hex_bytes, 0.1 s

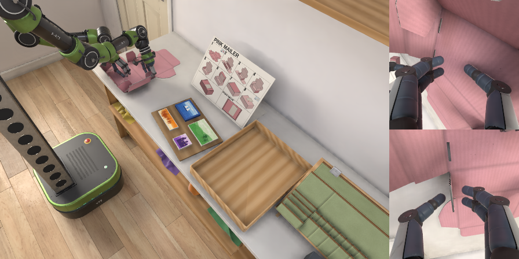R -217 1033 1175, -1 99 12, -62 -10 78, 28, tips 0 -24 145, 12 22 146, -12 21 147. L -362 1055 1180, 56 75 -34, -64 66 40, 35, tips 0 26 145, 12 -26 146, -12 -25 147. Base. Camera 1089, 3 80 60, 100 -4 0

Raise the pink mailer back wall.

800800800800800800D758008138008007E58008007E47F98008008008008008007F3800800800800800800800800800800800800
